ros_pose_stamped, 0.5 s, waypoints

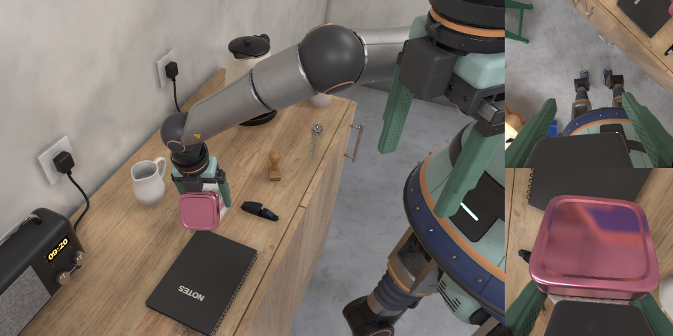R 474 -320 103, -18 -13 -97, 88 -47 -10, 73. L 346 54 492, 0 0 -100, 0 -100 0, 80. Camera 591 263 764, -25 -68 -69, -94 35 0
right_pose: {position: {x: 0.4741, y: -0.3201, z: 0.1025}, orientation: {x: 0.849, y: 0.516, z: -0.113, w: 0.009}}
right_gripper: {position: 0.0735}
left_pose: {position: {x: 0.3464, y: 0.0536, z: 0.4919}, orientation: {x: 1.000, y: 0.000, z: 0.000, w: 0.000}}
left_gripper: {position: 0.0800}

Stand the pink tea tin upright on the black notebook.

right_pose: {position: {x: 0.4993, y: -0.2584, z: 0.1033}, orientation: {x: 0.766, y: 0.619, z: 0.077, w: -0.155}}
right_gripper: {position: 0.0635}
left_pose: {position: {x: 0.3462, y: 0.0535, z: 0.4921}, orientation: {x: 1.000, y: 0.000, z: 0.000, w: 0.000}}
